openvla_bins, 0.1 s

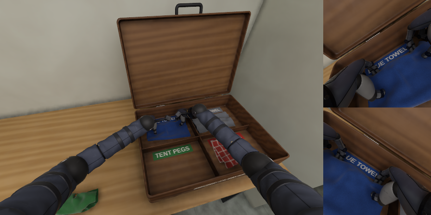R 112 93 841, -14 74 66, -29 -66 69, 24, tips 15 27 124, 24 66 125, 6 67 125, -10 41 64, -22 40 58. L -42 128 807, 16 68 71, 19 69 -70, 49, tips 15 -14 124, 23 -78 126, 6 -78 125, -10 -41 64, -22 -38 59. Base. Head 0 45. Camera 686, 0 -71 -71

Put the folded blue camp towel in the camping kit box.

128 128 128 128 128 128 63 128 128 128 128 128 128 128 128 128 128 128 128 128 128 128 128 129 127 128 128 128 179 128 129 128 128 128 128 128 127 128 128 128 128 128 128 128 128 128 128 128 128
